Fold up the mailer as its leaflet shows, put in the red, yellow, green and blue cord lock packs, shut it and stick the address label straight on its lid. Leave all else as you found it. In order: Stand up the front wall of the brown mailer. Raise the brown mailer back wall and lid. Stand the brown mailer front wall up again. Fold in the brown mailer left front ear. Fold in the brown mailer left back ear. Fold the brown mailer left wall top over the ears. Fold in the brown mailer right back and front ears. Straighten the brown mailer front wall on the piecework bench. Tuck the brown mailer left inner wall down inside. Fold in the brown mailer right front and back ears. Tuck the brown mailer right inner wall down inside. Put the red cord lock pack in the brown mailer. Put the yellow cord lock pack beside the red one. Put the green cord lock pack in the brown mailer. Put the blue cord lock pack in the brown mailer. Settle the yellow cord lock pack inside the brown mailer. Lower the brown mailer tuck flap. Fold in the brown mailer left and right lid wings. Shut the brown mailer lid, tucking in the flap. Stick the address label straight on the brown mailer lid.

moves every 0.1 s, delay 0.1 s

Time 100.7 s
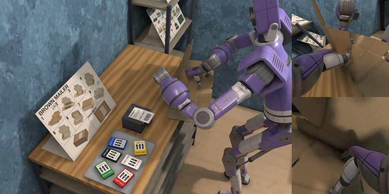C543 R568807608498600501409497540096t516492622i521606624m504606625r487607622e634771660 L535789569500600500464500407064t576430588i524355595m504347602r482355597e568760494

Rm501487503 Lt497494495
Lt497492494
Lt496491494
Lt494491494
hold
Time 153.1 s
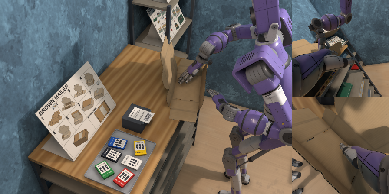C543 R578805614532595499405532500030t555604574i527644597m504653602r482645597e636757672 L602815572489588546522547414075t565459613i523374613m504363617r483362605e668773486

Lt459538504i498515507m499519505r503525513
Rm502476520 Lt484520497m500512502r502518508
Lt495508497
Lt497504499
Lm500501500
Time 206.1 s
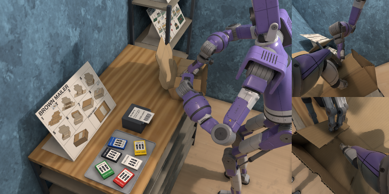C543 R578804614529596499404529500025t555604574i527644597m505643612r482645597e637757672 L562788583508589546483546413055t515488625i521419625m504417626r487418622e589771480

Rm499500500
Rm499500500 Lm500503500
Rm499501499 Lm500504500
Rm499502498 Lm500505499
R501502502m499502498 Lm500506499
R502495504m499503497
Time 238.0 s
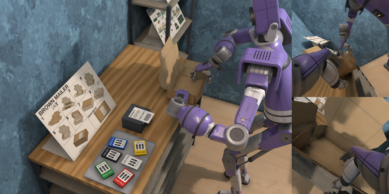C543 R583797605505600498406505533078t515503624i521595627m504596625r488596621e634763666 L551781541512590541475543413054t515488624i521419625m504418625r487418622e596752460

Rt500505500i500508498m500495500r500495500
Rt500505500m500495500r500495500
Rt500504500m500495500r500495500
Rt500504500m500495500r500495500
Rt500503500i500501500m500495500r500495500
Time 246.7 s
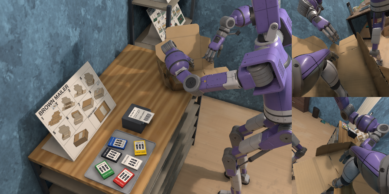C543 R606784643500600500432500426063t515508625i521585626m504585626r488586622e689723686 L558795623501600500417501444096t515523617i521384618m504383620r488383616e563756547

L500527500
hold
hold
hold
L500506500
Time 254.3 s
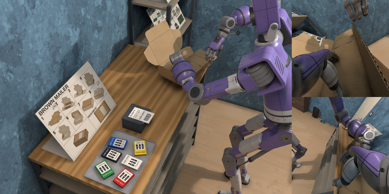C543 R606784642500600500433500426063t515508625i521585626m504585626r488586622e689723686 L558809635501600503469503405096t509524617i521384618m504383619r487383615e571768543

L506505500501491499500t510498501
L506505500501491499500t510498501
L506506500501492499500t509498501m499501500
L505506500501492499500t509498501
L505506500501492499500t509498501
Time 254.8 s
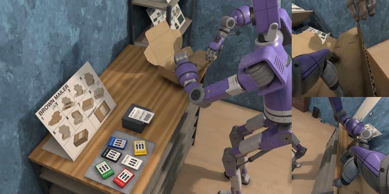C543 R606784642500600500432500426063t515508625i521585626m504585626r488586622e689723686 L560809635500600503483503402096t513523617i521384618m504383620r487383615e572770540

L505506500501493499500t510498501m500501500
L504506500501495499500
hold
L503506499502498499500
hold
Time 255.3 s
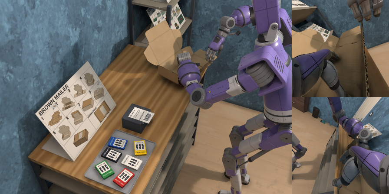C543 R606784642500600500433500426063t515508625i521585626m504585626r488586622e689723686 L561809636500600503491503400096t515523617i521384618m504384619r487383615e573771539

Lt509497501m500499500
L502505499
L502500499
L501496499501499499500
L498496500501502499500t504498501
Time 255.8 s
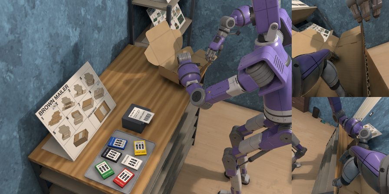C543 R606784642500600500433500426063t515508625i521585626m504585626r488586622e689723686 L562809635500600503492503400096t519522617i521384618m504383619r487383615e573772539

L496498501501507500500t497500500
L495499501500509500500t493502500
L494500500499509500500t493502499
L494500500499508500500
L495501501499508500500
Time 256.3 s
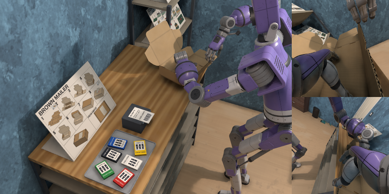C543 R606784643500600500432500426063t515508625i521585626m504585626r488586622e689723686 L560808635501600502480502402096t517522618i521384618m504383619r487383615e571769541

L498504500
L499506500500502500500
L500506499
L500506499
hold
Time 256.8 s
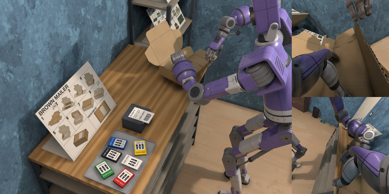C543 R606784642500600500433500426063t515508625i521585626m504585626r488586622e689723686 L558809636501600502472502404096t516523617i521384618m504383619r487383615e570768543

hold
L500506499498500500500
hold
L498505500498499500500
L496505502498498500500
L495505503498497500500
L494505503498496500500m499501502
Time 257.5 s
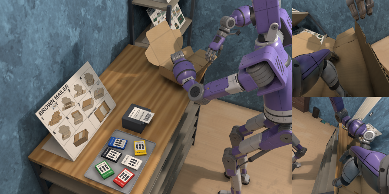C543 R606784642500600500433500426063t515508625i521585626m504585626r488586622e689723686 L558809636501600501473502404096t516523617i521384618m505383618r487383615e570767543

L492505503498495500500t498500501m498502502
L492505503498495501500
L491505503498495501500
L491505504498495500500t498499500m497504502
L490505504499495500500m497505502
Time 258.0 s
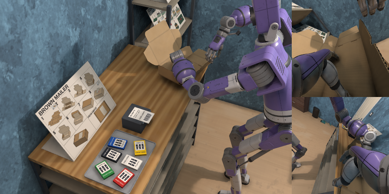C543 R606784642500600500433500426063t515508625i521585626m504585626r488586622e689723686 L555809638500600501479501402096t516524617i521384618m506381618r487383615e570767545

L490505504499494500500t498498500m496505502
L490504504498494500500
L490504504498494500500m497505503
L490505504498494500500t500498501
L490505504498494500500m497506502
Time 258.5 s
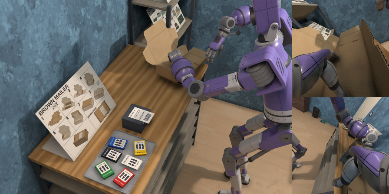C543 R606784642500600500433500426063t515508625i521585626m504585626r488586622e689723686 L550809641501600502489502401096t514523617i521384618m504382619r487383615e570765548

L491506503498494500500
L491506503498495500500t501498501
L491506502498495500500r499499500
L492506502498495500500r499498500
L493506501497496500500t501498501m499506502
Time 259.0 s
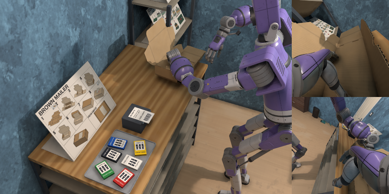C543 R606784642500600500432500426063t515508625i521585626m504585626r488586622e689723686 L546809643501600502497502400096t514523617i521384618m503383619r489384615e570764550

L494506501497496500500r498498500
L496506500498497500500r497498500
L497506499
Lr496497499
hold
R498500501t500497500i500504500m500504500r500504500 Lm500506502r495497499
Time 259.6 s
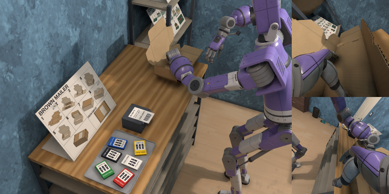C543 R606784642500600500433500426063t515508625i521585626m504585626r488586622e689723686 L544809644500600502501502400096t515523617i521384618m503383619r489384616e571764551

R491500505501506498500t500491500i500509500m500509500r500509500 L496506500
R484499508501512497500t500486500i500514500m500514500r500514500 L494506501r495496498
R480499510502514497500t500484499i500512500m500516500r500516500 L493506501m501506502r494496498
R479499510502514497500t500489498i500509499 L493506501t501498501
R480498510502514497500i500505498r500506500 L493506502
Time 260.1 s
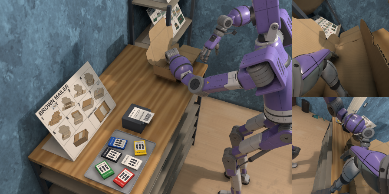C543 R600784646504600502421505439096t515492624i521602626m504603626r488604622e685726687 L543809645500600502501502400096t515523617i521384618m502383619r489384616e570763553

R481498511502514497500i500503499 L493506501m502506502r493495498
R481498511502515497500 L493506501498498500500
R480498511502515497500m500501500e482504502 L493506501
R480498511502514497500 L493506501m503506502
R480498511502515497500 L494506501498498499500t500498501r493494497
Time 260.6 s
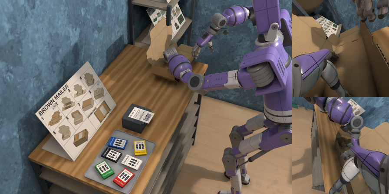C543 R589782652511599503408512464096t515488623i521605624m504606626r488607622e675730688 L540809646500600502501502400096t516523617i521384618m502383619r489384616e570761555

R482499510501515497500 L494506502r492494497
R482499510501516497500 L494506502t500498500m503505501
R483499511501516496500 L493506502t500498500
R483500512500516496500 L493506502498498500500m503505502e497492506
R483500512500517497500 L494507501
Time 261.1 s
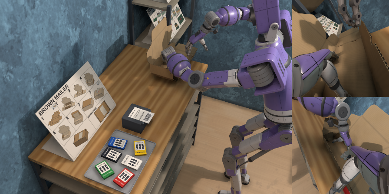C543 R580781657519598500402519493096t515488623i521605624m504606626r488607622e665733688 L538809648500600502502502400096t515521617i521384618m504384619r487383615e570759558

R483500512500517497500 L494507501
R483500511500517496500 L493507501t499500500e499492507
R483500511500516496500 L493507501t500501500
R483500511500516497500 L493506500498498499500
R485500510501515497500 L494506500t501501500r494496498e500492507
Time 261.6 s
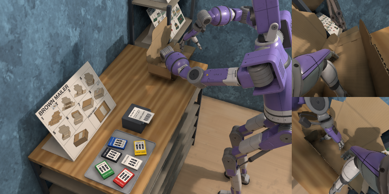C543 R571781663524597492406526524096t515488623i521605624m504606626r488607622e654735687 L535809649500600502503502400096t514521617i521384618m505384619r487382615e569755560

R490500507501510498500 L495506500t502501500m501505502r495496498
hold
R499501501500500500500
Lm500504503r495497499
R499502500 Lt502501500
R498506500500500499500
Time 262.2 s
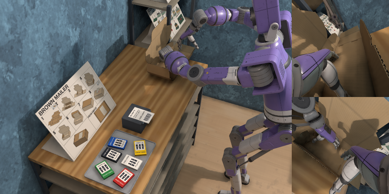C543 R568781665526596490411528535096t515488623i521605624m504606626r488607622e649736685 L534809650500600502503502400096t514522617i521384618m505384619r487382615e569753562

R498511501499500498500 Lt502500500
R497513502499500497500 Lm499504502
R497513502499499497500
R497513501499500497500
R497514501499500497500e495501499
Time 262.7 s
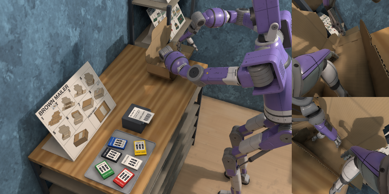C543 R567786665529595489411531534096t515488623i521605624m504606626r488607622e647738684 L534809650500600502503502400096t516523617i521384618m505384620r487382615e569753562

R497514502499500497500 Lm499503501r495498499
R496513502499500498500 Lr496498499
R496513501499500498500 Lm499503501
R497513502499500497500
R496512502498500497500 Lm498503502
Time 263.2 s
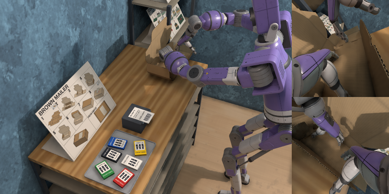C543 R566793666534593487413536534096t515488623i521605624m504606626r488607622e644739683 L534809650500600502503502400096t516523617i521384618m505384619r487382615e569753561

R495511502499500497500 Lt500499501
R493509504499500498500 Lm498503502
R490507505499500498500 Lm498503501r497498499
R489505506 Lt501499500
R489504506500500499500 Lr497499499
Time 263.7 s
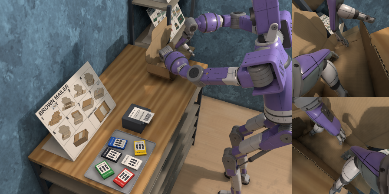C543 R564798667538591485415541533096t515488623i521605624m504606626r488607622e639741681 L534809650500600502503502400096t515523618i521384618m504384620r487382615e569753561

R492505504
R497508502 Lm498503501r498499499
R499509502
R499508502t500505502 Lr498499500
R499508501t500508503
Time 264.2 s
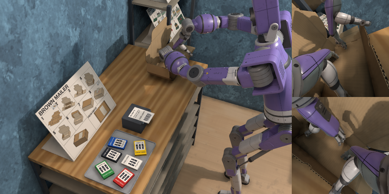C543 R561800669540590484416543533096t515482621i521605624m504606626r488607622e636742679 L534809650500600502503502400096t515523617i521384618m504383619r486382615e569753562

R499508501t500511504 Lr499500500
Rt500513505 Lr499500500
Rt500514505 Lr499501501
R501507500t500515505m500503499 Lm498503502
Rt500516505m500504499 Lr500501501
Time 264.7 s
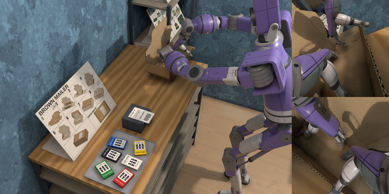C543 R560801669539591485415542533096t515482621i521605624m504604626r488607622e636743679 L534809650500600502503502400096t515523617i521384618m504383619r486382615e569753562

Rt500517505
R499507501t501517505m501503500
R498508502t501517505m501503500 Lm498504502r501500500
R497508503
R497508503t501517505
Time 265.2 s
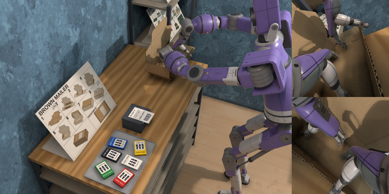C543 R560801669540590484416543533096t515485622i521605624m504605625r488607622e635743679 L534809649500600502503502400096t515523617i521384618m504383619r487383616e569753562

R497508502t501519505m500504500
R498509502
R499509502t501521506
Rt501522506m500502499
Rm499501499
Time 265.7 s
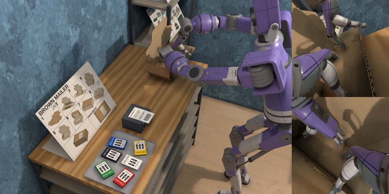C543 R559800669540590484416543532096t515484621i521605624m505608626r488607622e634742678 L534809649500600502503502400096t515522617i521384618m504383619r487383616e569753562

Rt501518504
Rm499499500
Rt501514503m500499500
Rt501510503
Rt501509502m500499501
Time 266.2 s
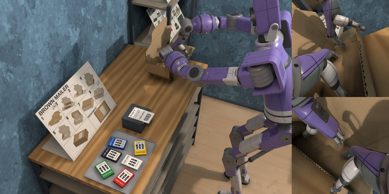C543 R559801669539591485415542533096t515492624i521605624m504608624r488607622e634743678 L534809649500600502503502400096t515522617i521384618m504383619r487383616e569753562

Rt501509502 Lm498505502
Rm500498501 L499505499t502500501
R502507501t500509502 L499500499
R502507500t500508502 L500489498t502500500m498505501e492492494
L504472496499502500500
Rm499498501 L507464495499504500500t499500500m501498499
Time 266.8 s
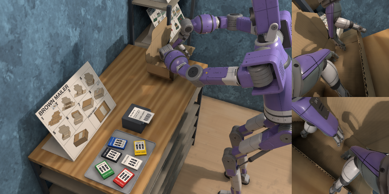C543 R558801670539591485415541533096t516490624i521605624m504607625r488607622e635743679 L534805649500600501503501400096t517522618i521384618m502388621r487383616e567752560

L505479497t498500500m502496499
R502507500 L501494500m502496499
Rt500508502m499498501
hold
hold
hold
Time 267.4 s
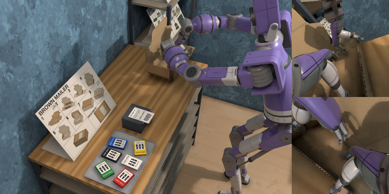C543 R558801670538591485415541533096t515490624i521605624m504607625r488607622e635743679 L536797647500600500500500400096t515522618i521384618m504384619r487383616e564749556

Rt500507502 L499502502
Rm499498501
hold
hold
Rm499497501 L503485498500503500500t500496502i500505503m500504503r500505503e494493495
L507470497500505500500t500490505i500511506m500510506r500511506
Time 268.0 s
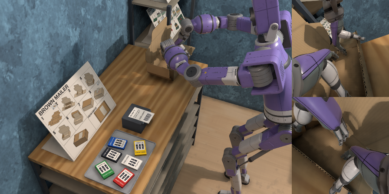C543 R558801670538591485415541533096t515489623i521605624m504607625r488607622e635743679 L536797648500600500500500400096t515522618i521384618m504384619r487383616e564749557

Rt500509502 L507467495500505500500t500489505i500513506m500512505r500513505
Rm500498501 L504468492500505499500t500490504i500513504m500513503r500513503
L500472488500505499500t500491503i500510502m500512501r500511501
L496475484500504499500t500492501i500509500m500512500r500512500
Rt500506501 L494477480500504500500t500494501i500511500m500512500r500511500
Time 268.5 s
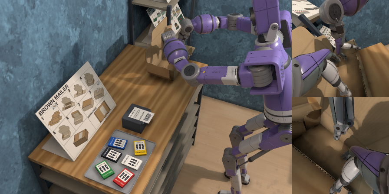C543 R558801670538591485415541533096t515490624i521605624m504606626r488607622e635743679 L539781645500600500492500400096t515510623i521400625m504399625r487399622e559743552

Rt499504501 L492478479500503500500t500495500i500511500m500512500r500511500
Rt499503500m500499500 L491481478499503499500t500492500i500505500m500506500r500505500
Rt499502500 L491484477500503499500t500490500i500505500m500505500r500505500
L488488474500503500500t500490500i500504500m500503500r500504500e493494478
Rm500500501 L486492471500503500500t500499500i500502500m500502500
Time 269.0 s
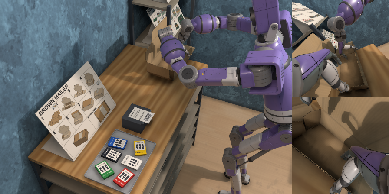C543 R558801670538591485415541533096t515491623i521605624m504605625r488607622e635743679 L535768631500600501485501401066t515496625i521414625m504415625r487415622e555740542

Rm500500501 L485495469501503499500t500488499i500509499m500506499
L485499468501503499500t500498500i500501500m500501500
Rm500501501 L484501469502503499500t500498500
Rt500501500 L484503471504503498500
Rm500501500 L485506473507503498500
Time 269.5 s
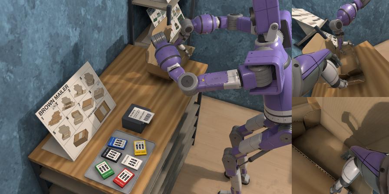C543 R558801670538591485415541533096t515491623i521605624m504605625r488607622e635743679 L527766614501600504479504402054t515488625i521419625m504419625r487418622e553740529

L485508475509502498500
Rm500502500 L486512478511502497500
L487515481512502496500
L490518485513502496500
L493521489513502496500
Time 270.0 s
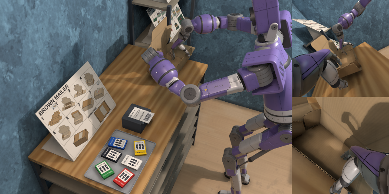C543 R558801670538591485415541533096t516491623i521605624m504605625r488607622e635743679 L520771602506597522475523406055t515488625i521418625m504419625r487418622e555748517

Rm500503500 L494523492513502496500
L495522494512502497500
L497514498507502498500
Rm499504501
hold
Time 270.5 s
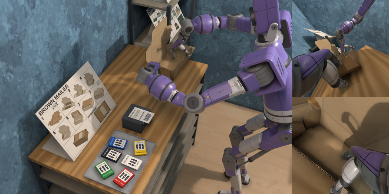C543 R558801670538591485415541533096t516491623i521605624m504605625r488607622e635743679 L517781598513590542474544414055t515488625i521418625m504419625r487418622e560756515

L500500500
hold
Rm500505500
hold
hold
Rm500506499
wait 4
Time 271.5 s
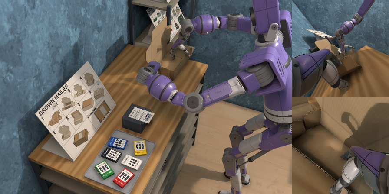C543 R558801670538591485415541533096t515491623i521605624m504606625r488607622e635743679 L517781598513590542473544414055t515488625i521418625m504419625r487418622e560756515

Rm499506499
hold
Rm499507499
hold
hold
hold
Rm500507500
hold
hold
hold
Rm500508499
hold
hold
hold
hold
hold
hold
Rm499509499
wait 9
Rm500510499
hold
Rt500501500m500510498
hold
hold
hold
hold
hold
hold
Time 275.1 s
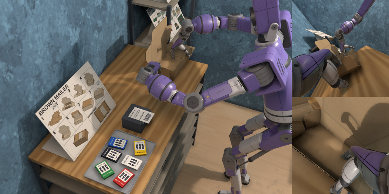C543 R559801670538592485415540533096t516492623i521605624m504606625r488607622e636743679 L517781598513590542473544414055t515488625i521418625m504419625r487418622e560756515

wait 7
Rm499510499
hold
hold
hold
hold
Rm500511498
hold
Rt501501500
hold
hold
hold
hold
Rt499500501
hold
hold
hold
hold
hold
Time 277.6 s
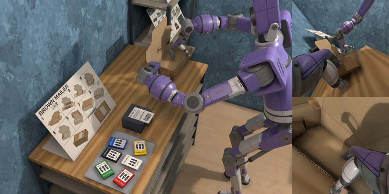C543 R559801670538591485415540533096t516490623i521605624m504607625r488607622e636743679 L518781598513590542473544414055t515488625i521418625m504419625r487418622e560756515

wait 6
Rt499502500
hold
Rm499510498
hold
Rt500501500
hold
L500501502
L503503509501501499500e500500502
L507505515503502499500
Rm500511498 L508504518503502499500
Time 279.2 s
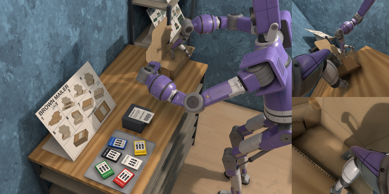C543 R559801669538591485415540533096t515492623i521605624m504606625r488607622e636743679 L518781599514589543473545415055t515488625i521418625m504419625r487418622e559756516

L508502519503503499500
L508501519502503499500
L508500519501503499500
L508499520501503500500
L509499521501503500500
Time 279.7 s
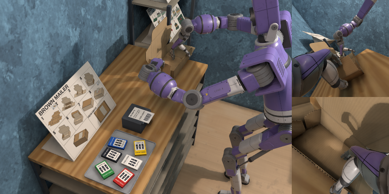C543 R559801670538591485415540533096t515491623i521605624m504606625r488607622e636743679 L523782609518587546470549418055t515488625i521418625m504418625r487418622e560758523

L509500521500503500500
L509501521500503500500
L508502520500503500500
L507504520500503500500
L506506519500503500500
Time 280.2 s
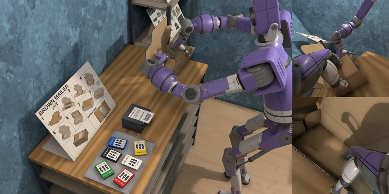C543 R559801670538591486415540533096t515491623i521605624m504606625r488607622e636743679 L528781619520587546465550421055t515488625i521418625m504418625r487418622e560757532

L506508517499503500500
Rt500501500 L506510515498502501500i501500500
L505511513498502501500
L504512512497501502500
L503512510497500502500
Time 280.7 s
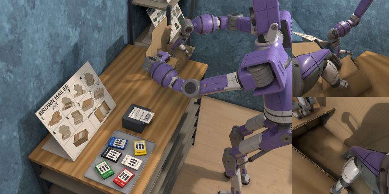C543 R559801669538591486415540533096t516492623i521605624m504606625r488607622e636743679 L532785629522587543461548422054t515488625i521419625m504419625r487418622e561756541

L502508506498500501500i499500500m499498500
hold
hold
Lm500499501
Lm500499501
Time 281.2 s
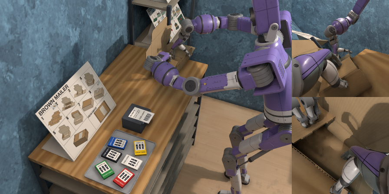C543 R559801670538591485415540533096t516492623i521605624m504606625r488607622e636743679 L533788631521589541459546421055t515488625i521418625m504418625r487418622e562756543

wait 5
Rt501500501
hold
hold
Rt500502500
Lm501499500
hold
hold
hold
Lm500500501
Lm500501500
hold
hold
Rt499501501 Lm499501500
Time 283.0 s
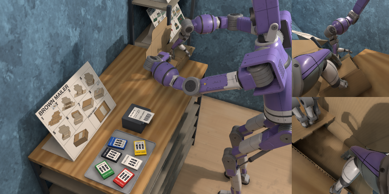C543 R559801670538591485415540533096t516491623i521605624m504607625r488607622e636743679 L533788631521589541459546421055t515488625i521418625m504418625r487418622e562756543

L499501501
Rt499501500
hold
Rm500510499
hold
Rt500502501
hold
Lm500501501
Rt500501500
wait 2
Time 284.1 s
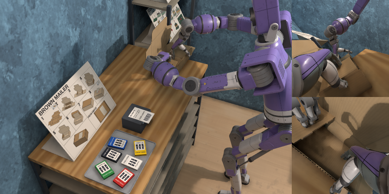C543 R559801670538591486415540533096t515491623i521605624m504607626r488607622e636743679 L533788631521589541459546421055t515488625i521418625m504418626r487418622e562755543

hold
Rm499510498 Lm501500500
Lm501500499
hold
hold
Lm500501500
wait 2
Rm500510498
Lm499501500
hold
L500505502498500501500
